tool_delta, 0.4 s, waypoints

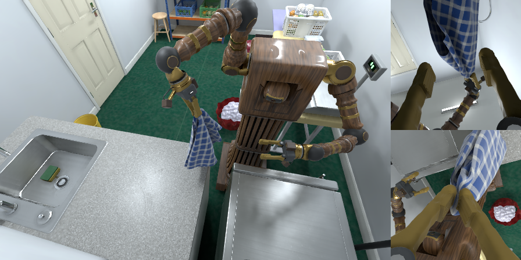R -16 475 443, 35 93 -13, -56 32 76, 2. L 274 694 414, -99 4 14, -14 0 -99, 60. Camera 1796, -3 79 61, 100 4 0

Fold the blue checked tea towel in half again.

R493505485496505461498 L504492504501492499500
